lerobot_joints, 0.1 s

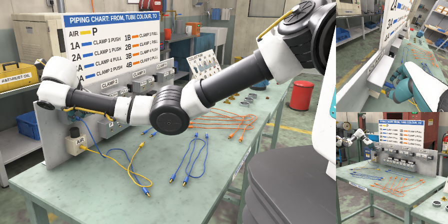R joints 46 26 54 -24 -100 115, 509 -590 183, 25 -22 -94, -67 -74 0, 12, tips 15 28 124, 15 66 125, 6 43 74, -10 40 65, -21 40 59. Torso joints 389. Base. Camera 374 247 528, -18 -91 -38, -98 20 1
{"j1.pos": 46.0, "j2.pos": 25.7, "j3.pos": 53.9, "j4.pos": -23.8, "j5.pos": -100.0, "j6.pos": 115.4, "grip.pos": 13, "thumb_x.pos": 15.0, "thumb_y.pos": 27.7, "thumb_z.pos": 123.9, "index_x.pos": 15.2, "index_y.pos": 66.1, "index_z.pos": 125.4, "middle_x.pos": 6.0, "middle_y.pos": 43.3, "middle_z.pos": 73.7, "ring_x.pos": -9.6, "ring_y.pos": 40.5, "ring_z.pos": 65.4, "little_x.pos": -21.4, "little_y.pos": 39.6, "little_z.pos": 59.0, "t1.pos": 389.3, "forward.pos": 0.0, "left.pos": 0.0, "turn_left.pos": 0.0}

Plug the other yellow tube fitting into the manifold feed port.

{"j1.pos": 40.6, "j2.pos": 26.4, "j3.pos": 63.7, "j4.pos": -23.9, "j5.pos": -101.9, "j6.pos": 118.0, "grip.pos": 12, "thumb_x.pos": 15.1, "thumb_y.pos": 27.7, "thumb_z.pos": 123.7, "index_x.pos": 15.5, "index_y.pos": 66.4, "index_z.pos": 125.2, "middle_x.pos": 5.7, "middle_y.pos": 43.5, "middle_z.pos": 74.2, "ring_x.pos": -9.6, "ring_y.pos": 40.5, "ring_z.pos": 65.5, "little_x.pos": -21.2, "little_y.pos": 39.5, "little_z.pos": 59.2, "t1.pos": 389.3, "forward.pos": -0.1, "left.pos": 0.1, "turn_left.pos": 0.0}
